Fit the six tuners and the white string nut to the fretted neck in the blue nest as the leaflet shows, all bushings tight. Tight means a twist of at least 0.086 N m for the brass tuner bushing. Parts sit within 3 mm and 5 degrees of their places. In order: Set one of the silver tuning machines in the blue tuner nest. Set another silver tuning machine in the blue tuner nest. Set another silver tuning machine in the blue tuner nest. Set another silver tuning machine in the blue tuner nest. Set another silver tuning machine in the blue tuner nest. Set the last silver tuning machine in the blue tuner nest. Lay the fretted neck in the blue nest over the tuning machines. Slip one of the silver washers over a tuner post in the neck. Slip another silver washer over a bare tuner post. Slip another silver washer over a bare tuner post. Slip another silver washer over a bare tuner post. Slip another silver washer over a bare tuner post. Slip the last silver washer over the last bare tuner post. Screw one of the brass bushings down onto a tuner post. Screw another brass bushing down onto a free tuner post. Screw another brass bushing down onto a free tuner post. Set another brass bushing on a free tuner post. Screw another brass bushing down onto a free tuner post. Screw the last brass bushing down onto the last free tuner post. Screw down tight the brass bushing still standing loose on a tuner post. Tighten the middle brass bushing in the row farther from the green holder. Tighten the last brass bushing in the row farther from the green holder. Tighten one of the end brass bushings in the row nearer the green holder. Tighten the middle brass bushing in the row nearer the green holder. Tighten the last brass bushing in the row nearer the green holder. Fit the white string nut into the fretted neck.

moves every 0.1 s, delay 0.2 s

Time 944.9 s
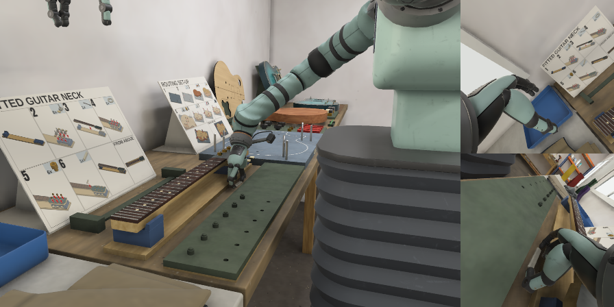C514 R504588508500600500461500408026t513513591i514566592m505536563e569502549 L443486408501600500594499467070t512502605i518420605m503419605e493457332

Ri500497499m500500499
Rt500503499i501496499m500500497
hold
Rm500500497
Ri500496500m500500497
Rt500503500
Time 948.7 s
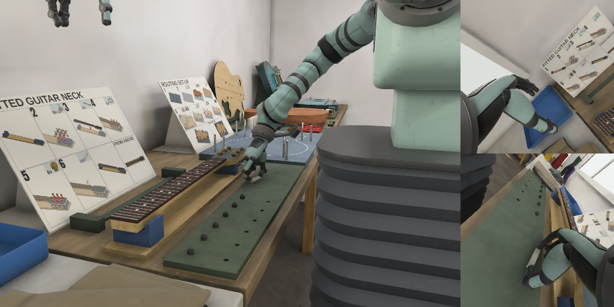C514 R516582504500600500432500427024t513514590i513564591m506537555e579493556 L443486409501600500594499467070t512502605i518420605m503419605e493457332

R501499499500518500500
R501499499500518501500
R501499500500518501500
R501499500500518501500
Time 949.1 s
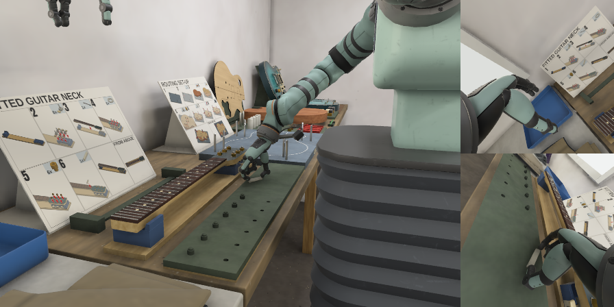C514 R516582504500600500415500448023t513514590i513563591m506537555e589502554 L443486409501600500594499467070t512502605i518420605m503419605e493457332

R501499499500518501500
R501499499500518500500
R501499500500518500500
R501500499500518500500
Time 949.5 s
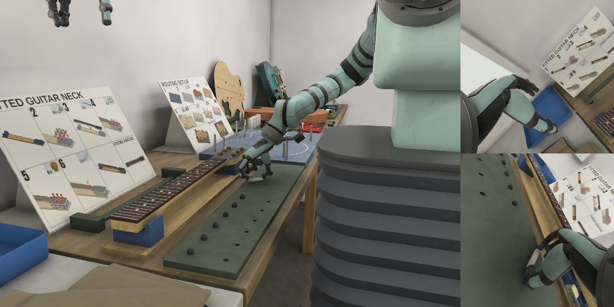C514 R516582504500600499404500474023t513514590i513563591m506537555e596511550 L443486409501600500594499467070t512502605i518420605m503419605e493457332

R501500499501518500500
R501499499501517501500
R501499499500517501500
R501499499500518500500e504517485
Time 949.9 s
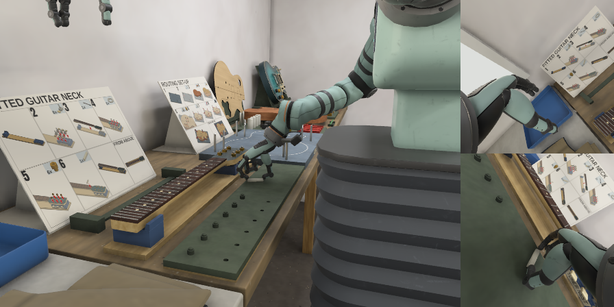C514 R516582504500600499400500501023t513514590i514563591m506537555e600520544 L443486409501600500594499467070t512502605i518420605m503419605e493457332

R501499499501516500500
R501499499501514500500t501504500m500501499
R501499498500511500500
R500498499500507500500t500503500i500498500m500501500
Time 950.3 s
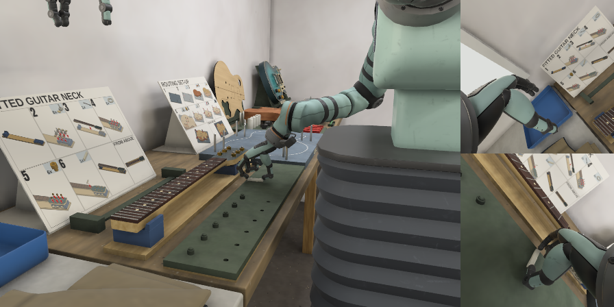C514 R516582504500600499404500528019t514517590i514560591m506537554e602527537 L443486408501600500594499467070t512502605i518420605m503419605e493457332

R501499500500504500500t500499500i500499501m500499509
Rt500503500i500496501
hold
Rt501504500i501495500
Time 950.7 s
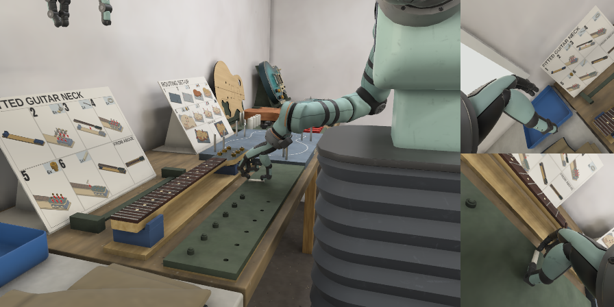C514 R516582504500600499406500533016t514518590i514559591m506536560e603529535 L443486408501600500594499467070t512502605i518420605m503419605e493457332

Rt501503500i501495500
Rt501503500i501495500
Rt500503500i500495500
Rt500503500i500495500
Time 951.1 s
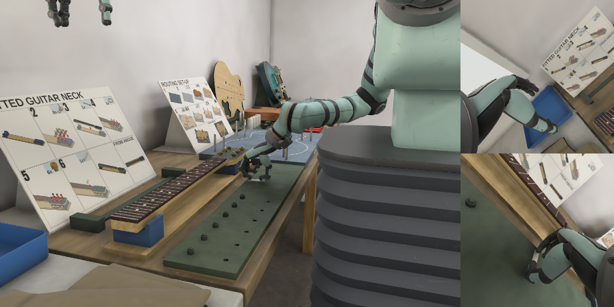C514 R516582504500600499406500533009t515523590i515553592m506536563e603529535 L443486408501600500594499467070t512502605i518420605m503419605e493457332

Rt500503500i500495500
Rt500503500i501495500
Rt500503500i501495500
Rt500503500i501495500
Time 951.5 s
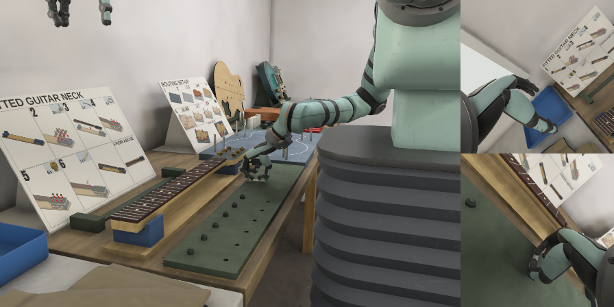C514 R516582504500600499406500533003t515526590i515547592m506536563e603529535 L443486408501600500594499467070t512502605i518420605m503419605e493457332

Rt500504500
Rt500504500
Rt500505500
R501498499t500502500i499505500
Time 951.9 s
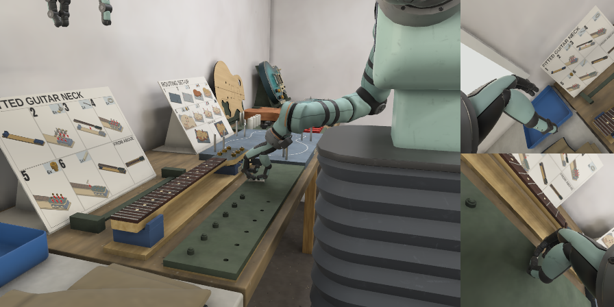C514 R516582504500600499406500533000t515530591i516542592m506536563e603529535 L443486408501600500594499467070t512502605i518420605m503419605e493457332

R501497500500499500500t500499500i499507500
R501497500500498500500t500501500i499503500
R501497500500496501500t500495500i499506500
R502498501500494501500t500499500i500502500
